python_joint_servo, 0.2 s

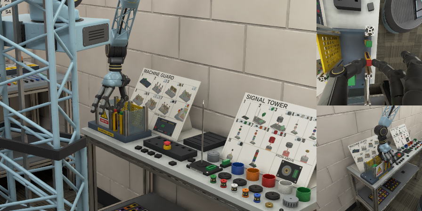R joints 0 81 29 78 -48 42 -109, 716 227 140, -14 -5 -99, -92 38 11, 11, tips 0 -19 175, 30 94 176, 0 15 177, -30 100 175. Torso joints 851. Camera -1179 -1018 802, 85 45 -28, 47 -88 0
arm.servo_j([-0.008, 1.406, 0.502, 1.369, -0.834, 0.740, -1.896])
arm.gripper.move(0.011)
arm.move_thumb(0.000, -0.019, 0.175)
arm.move_index(0.030, 0.094, 0.176)
arm.move_middle(0.000, 0.015, 0.177)
arm.move_ring(-0.030, 0.100, 0.175)
torso.move(0.851)

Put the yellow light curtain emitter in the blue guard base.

arm.gripper.move(0.012)
arm.move_thumb(0.000, -0.020, 0.175)
arm.move_ring(-0.030, 0.099, 0.175)
